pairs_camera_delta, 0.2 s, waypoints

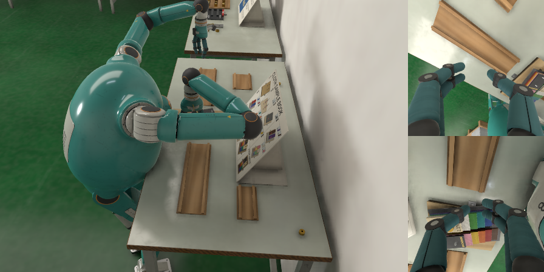R -49 -40 1419, -1 76 65, -98 12 -16, 21, tips 0 -20 146, 12 19 147, -12 18 147. L -16 -417 1705, -1 77 64, 44 57 -69, 40, tips 0 29 145, 12 -28 146, -12 -28 146. Base. Camera 1813, 1 -77 -64

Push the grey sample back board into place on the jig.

R: position x=+0 y=+5 z=+4 rotation rx=+0.0 ry=+0.1 rz=+0.1 grip=+1 thumb thumb_x=+0 thumb_y=-1 thumb_z=+0 index index_x=+0 index_y=+0 index_z=+0 middle middle_x=+0 middle_y=+1 middle_z=+0 | L: position x=+0 y=+0 z=+0 grip=-1 thumb thumb_x=+0 thumb_y=+0 thumb_z=+0 index index_x=+0 index_y=+0 index_z=+0 middle middle_x=+0 middle_y=+0 middle_z=+0
